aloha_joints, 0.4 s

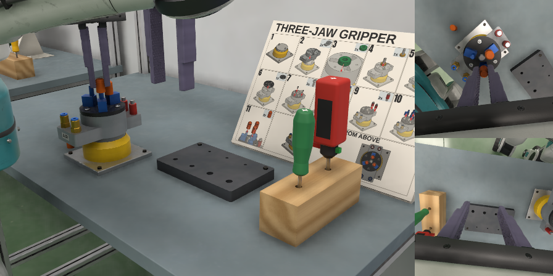R joints 102 49 -78 119 108 -104 59, 365 -192 229, 0 0 -100, -24 97 0, 60. L joints 100 26 -83 121 102 -95 -10, 323 62 179, 2 1 -100, 96 -28 1, 17. Torso joints 384. Base. Camera 53 -853 414, 46 81 -37, 86 -50 -3
[1.740, 0.452, -1.454, 2.117, 1.785, -1.663, -0.171, 0.13, 1.788, 0.855, -1.369, 2.072, 1.881, -1.821, 1.024, 0.47, 0.384, 0.000, 0.000, 0.000]

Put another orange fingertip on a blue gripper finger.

[1.732, 0.455, -1.460, 2.120, 1.774, -1.658, -0.173, 0.00, 1.788, 0.855, -1.369, 2.072, 1.881, -1.821, 1.024, 0.47, 0.384, 0.000, 0.000, 0.000]
